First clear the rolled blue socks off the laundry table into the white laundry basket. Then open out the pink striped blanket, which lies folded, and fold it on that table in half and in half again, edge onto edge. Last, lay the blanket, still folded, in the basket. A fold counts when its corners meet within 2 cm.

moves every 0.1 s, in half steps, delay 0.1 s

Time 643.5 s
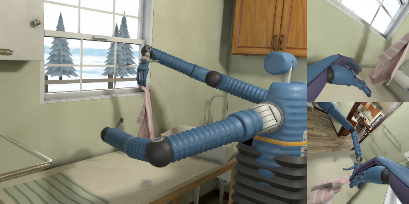C510 R488553724500600500476500403000t514533644i524543642m506540642r489542638e606539743 L468628682568534564568500427056t515494644i523424642m506423642r489422637e517598530

hold
hold
hold
hold
hold
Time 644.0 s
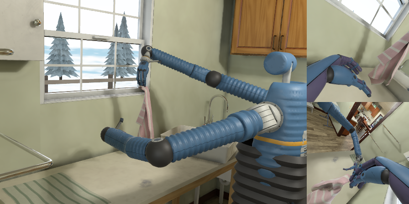C510 R488553724500600500476500403000t514533644i524543642m506540642r489542638e606539743 L468628682568534564568500427056t515494644i523424642m506423642r489422637e517598530

hold
hold
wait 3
L524498515501496498500t500497500i500503500m500503500r500503500e502524507
L543502532503494497500t500495500i500505500m500505500r500506500e508540507
L560506544505494497500m500505500r500505500e508546509
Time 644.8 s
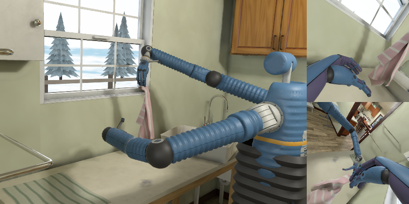C510 R488553724500600500476500403000t514533644i524543642m506540642r489542638e606539743 L471628684568534566570500428053t515493644i523425642m506425642r489424637e517600530

L564504548505492497500t500495500i500505500m500505500r500505500
R506498500 L566506549504492495500t500495500i500505500m500505500r500505500
L566504549505492494500t500498500i500501500m500501500
L566504549507492495500t500491501i499505499m500503499
L564506548505492497500t500499500i500501500m501500500
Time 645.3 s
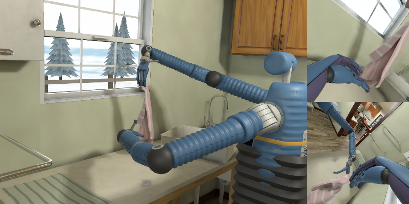C510 R488553724500600500476500403000t514533644i524543642m506540642r489542638e606539743 L487630697564528572574500433038t515484644i523431642m506431642r489432637e518606531

L553504540503494497500t500501500m500502500
L539502531503496497500
L530504526e494508519
L527506526
L526502528
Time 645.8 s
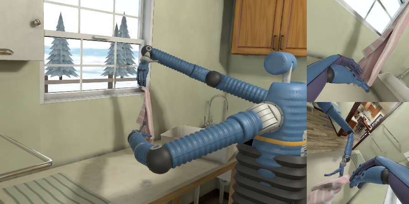C510 R488553724500600500476500403000t514533644i524543642m506540642r489542638e606539743 L497632706562524575577500436036t515484645i523433642m506433642r489432637e517608535

L529504528
L527504526
L524504524
L515500516
hold
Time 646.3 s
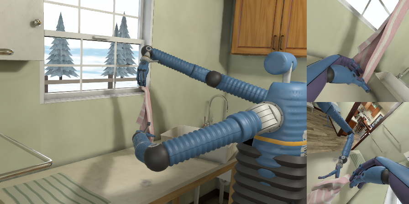C510 R488553724500600500476500403000t514533644i524543642m506540642r489542638e606539743 L503634713562524575577500436036t515484645i523433642m506433642r489432637e515607540

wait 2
Lt500497500i500503500m500503500r500503500
Lt500495500i500505500m500504500r500505500
Lm500504500
Lt500495500i500505500m500504500r500505500
Lt500495500i500505500m500504500r500505500
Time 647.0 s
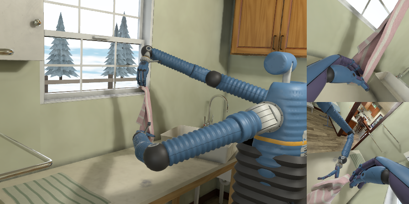C510 R488553724500600500476500403000t514533644i524543642m506540642r489542638e606539743 L503634713562524575577500436028t515480645i523437642m506437642r489437637e515607540

Li500505500m500504500r500505500
Lt500496500i500505500m500504500r500505500
Lt500496499i500505500m500504500r500505500
Lt500496499i500505500m500504500r500505500
Lt500495499i500505500m500504500r500505500
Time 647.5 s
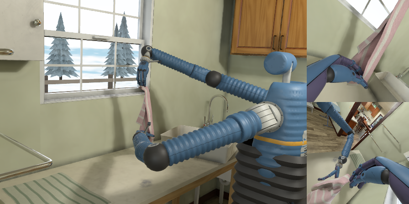C510 R488553724500600500476500403000t514533644i524543642m506540642r489542638e606539743 L503634713562524575577500436015t515474644i523445642m506443642r489444637e515607540

Lt500495499i500505500m500504500r500505500
Lt499495499i500505500m500504500r500505500
Lt499495499i500505500m500505500r500505500
Lt500495499i500506500m500505500r500505500
Lt500499500i499507499m500505500r500505500
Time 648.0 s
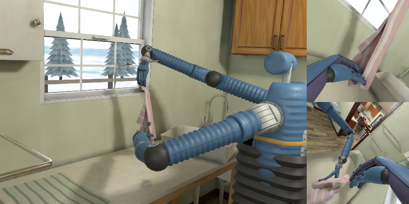C510 R488553724500600500476500403000t514533644i524543642m506540642r489542638e606539743 L503634713562524575577500436001t515465644i524451643m506448642r489452637e515607540

Li499508499m500506499r500505500
Li499503498m500507499
Rt501512499 Lt500499500m500507499
Ri497493497 Lt500499500i499503498m500504498
Lt501492499i498508497m500503497
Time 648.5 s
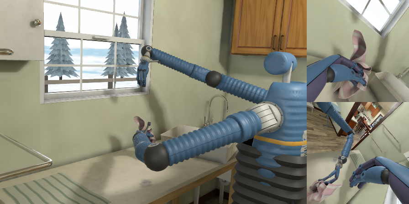C510 R488553724500600500476500403000t514535644i523542642m506541642r489542638e606539743 L503634713562524575577500436000t515468644i524453643m506453644r489458637e515607540

Rt501509499i498497498m500501498r500504500 Lt501484499i497512496m500505496
Lt502478498i496514494m499507496
Rt501511499i498496497m500499498 Li496513494
Rt501507499i499496497m500498499
Rt501500500i500499499m500499500 Lm500507496
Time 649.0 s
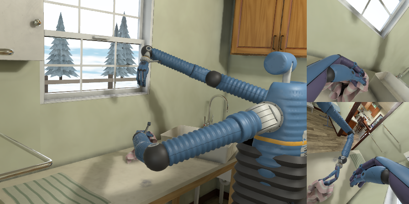C510 R488553724500600500476500403000t514537644i523544642m506544642r489546638e606539743 L503634713562524575577500436000t515466644i525456643m506453643r489458637e515607540

Rt500499500m499500500
Ri500499500
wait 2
Rm501500500
hold
R510498501500504500500t500499500i499500499m500502500r500501500e492496491 L500488497497500503500t501482498i495511495
R519500506500510500500t500492501i502509501m500509501r500510501e511496518 L492474491493502508500t501484498m500506497
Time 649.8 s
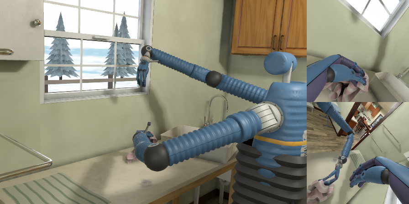C510 R488553724500600500476500403000t514535644i524545642m506544642r489546638e606539743 L503634713562524575577500436000t515465644i525456643m506453643r489458637e515607540

R529502512500520500500t501483501i502518501m500518501r500519500e529500546 L483460486487504512500t501485498i496510495
R540506518499528502500t501480501i501522500m501521500e545508568 L477448480481504516500t501486498e487426494
R545508521499534502500e554512576 L473440476480504517500
R548510523499536502500i498508499m500508499r500507500e556512573 L473440474479504519500t501486499
R547508519499538502500m500503500r500505500e556504564 L471434475481504518500
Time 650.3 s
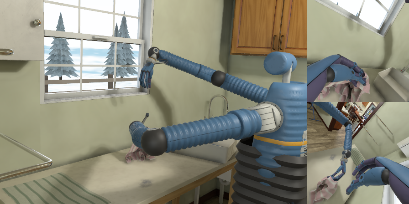C510 R496556728500600501454501411038t515515645i525567642m506567642r489565638e618539760 L497624708560541568575501434000t515466644i524456643m506453643r489458637e512591538

R547508519497538500500e557502557 L474436478483504517500
R547508519498536499500e557498550 L479436479484506515500i497510496
R547510522500536500500 L480436483484506515500t501487499
R548508521499536502500 L483432486486508517500
R548508521499536502500 L486426488484512521500i496509495
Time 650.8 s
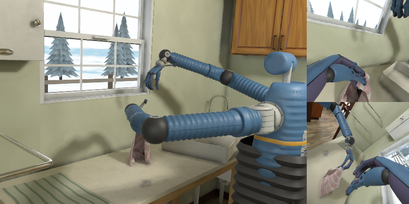C510 R506558733500600501430501429041t515514645i523569642m506569642r489569638e636537777 L490611702556558559572501431000t515466644i525456644m506453643r489458637e511577536

R545508521499536502500 L486418488485514524500
R541510517500538500500e547478522 L485410487485512524500
R535512514500538500500e539474516 L483406486486512522500
R530510508500536500500e533474510 L486406485486512522500
R526512507500536500500e529476506 L485406487486512522500
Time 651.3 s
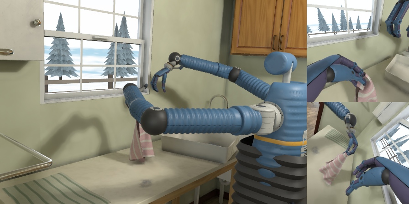C510 R517562738500600500408500460041t515514645i523569642m506569642r489569638e652532786 L485589698548576543563505422000t515466644i524456644m506453643r489458637e510569539

R523514504500536500500e523474501 L485406487486512522500
R519516506494534500500 L485406487487512521500
R516514503486530504500 L486406488487512521500e494456532
R513516500478524504500 L486408488486512522500
R510516501472520508500 L488406487486512522500
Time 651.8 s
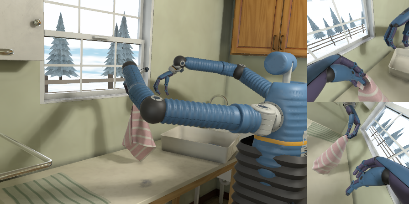C510 R521567739499600495401498487041t515514645i523569642m506569642r489569638e660527788 L480569694537588531554507416000t515466644i525456644m506453643r489458637e509559545

R507518498469520508500 L488406487486512522500
R504518498469520508500e514534520 L486406485486512522500e499454538
R501518493469518508500e511534518 L488408487486512522500e500448540
R499520492469518508500e510538516 L486408485486510522500
R496522489468520509500e508540515 L488410487486510522500
